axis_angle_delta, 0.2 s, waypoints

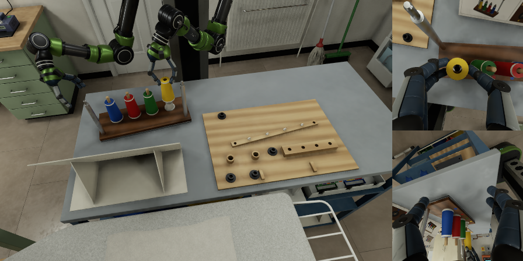R 346 -602 96, 14 39 -91, -94 33 0, 110, tips 0 -65 146, 12 62 147, -12 63 147. L 457 -197 180, 44 2 -90, 1 -100 -2, 32, tips 0 25 145, 12 -23 146, -12 -25 147. Base. Camera 1207 -209 813, -59 10 -80, 21 98 -4

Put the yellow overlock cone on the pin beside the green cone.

right position: 0.0 0.0 0.0; gripper: 11.0; thumb: 0.0 0.0 0.0; index: 0.0 0.0 0.0; middle: 0.0 0.0 0.0
left position: 0.0 0.0 -3.5; rotation: -0.61 -0.79 -0.04 2.0; gripper: 1.8; thumb: 0.0 -1.1 -0.3; index: 0.0 0.8 -0.2; middle: 0.0 1.1 -0.3
base: 0.0 0.0 0.0
